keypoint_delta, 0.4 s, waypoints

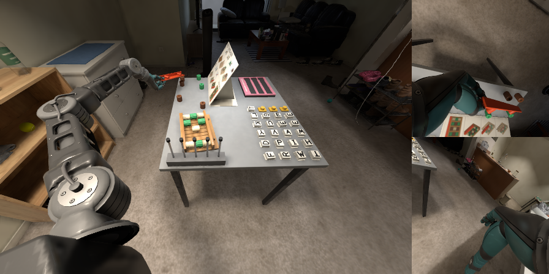R 409 395 -280, 0 100 0, 89 0 45, 96, tips 15 -12 123, 21 106 124, 4 106 125, -13 107 122. L -267 408 827, 55 17 82, 6 -98 16, 0, tips 15 -38 124, 24 -52 125, 7 -53 124, -11 -43 55. Base. Head 63 49. Camera 558, 0 75 66, 100 0 0

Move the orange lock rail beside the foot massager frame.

R500500500 L511539504482505510489504505t507463479i495518490m498515492r500500500 B500500500 E499500
